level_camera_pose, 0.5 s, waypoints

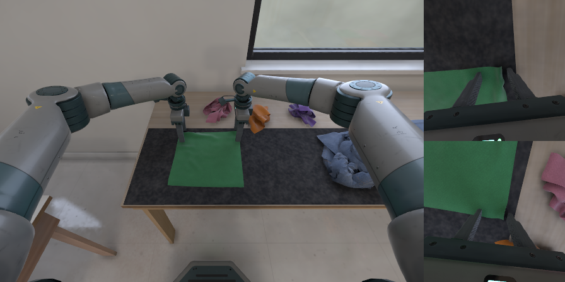R 122 609 578, 0 100 0, 0 0 100, 64. L -139 611 575, 0 100 0, -1 0 100, 64. Base. Head 0 49. Camera 631, 0 76 66, 100 0 0
R530652394500600500500500600064 L465653394500600500499500600064 B500500500 E500500

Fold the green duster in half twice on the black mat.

R531644398 L466644396
